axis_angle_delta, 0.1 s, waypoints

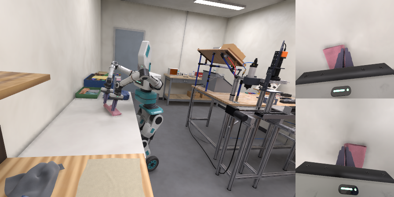R 494 -120 881, 20 7 -98, -98 1 -20, 4. L 483 122 886, 21 -6 -98, 98 0 21, 4. Base. Camera 953 1465 1455, -52 -80 -29, -85 52 9

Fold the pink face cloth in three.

right position: -1.8 -0.1 -0.5; rotation: -0.17 -0.99 -0.02 1.6; gripper: 0.3
left position: -2.5 -0.6 -0.4; rotation: -0.08 -0.93 -0.36 3.3; gripper: 0.3
base: 0.0 0.0 0.0
